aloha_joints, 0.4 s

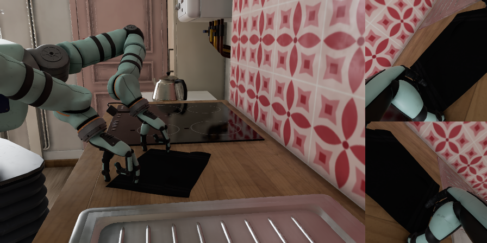R joints 115 10 -101 89 -138 69 -100, 450 174 13, 3 1 -100, 93 35 3, 39, tips 12 3 104, 13 73 105, 5 37 62. L joints 56 107 -71 144 57 -71 117, 378 364 12, 3 1 -100, -93 -35 -3, 38, tips 13 -4 104, 13 -74 105, 5 -36 62. Torso joints 235. Camera 955 -233 323, -60 75 -27, 78 62 0
[0.979, 1.870, -1.242, 2.511, 0.990, -1.234, 2.045, 0.47, 0.013, -0.004, 0.104, 0.013, -0.074, 0.105, 0.005, -0.036, 0.062, 2.001, 0.167, -1.759, 1.545, -2.412, 1.198, -1.749, 0.49, 0.012, 0.003, 0.104, 0.013, 0.073, 0.105, 0.005, 0.037, 0.062, 0.235]

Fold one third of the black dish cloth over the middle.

[0.912, 1.845, -1.183, 2.473, 0.983, -1.222, 2.028, 0.27, 0.013, -0.010, 0.104, 0.013, -0.066, 0.105, 0.005, -0.036, 0.062, 1.985, 0.152, -1.764, 1.503, -2.403, 1.181, -1.770, 0.26, 0.012, 0.010, 0.104, 0.013, 0.064, 0.105, 0.005, 0.037, 0.062, 0.235]
